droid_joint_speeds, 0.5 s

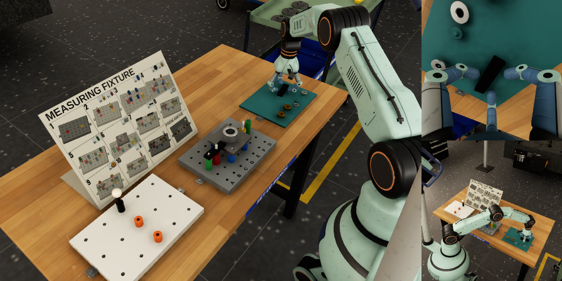R joints 41 58 57 6 59 -55, 480 -440 859, 1 0 -100, 98 19 1, 47, tips 0 -32 133, 27 16 133, -28 16 133. Torso joints 281. Base. Camera 4 610 1619, 45 -57 -69, -78 -63 1

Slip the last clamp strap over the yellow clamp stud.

[-0.01, 0.04, -0.01, -0.01, -0.02, -0.01, 0.66, 0.000, 0.000, 0.000, 0.000, 0.000, 0.000, 0.000, 0.000, 0.000, 0.000, 0.000, 0.000, 0.000]
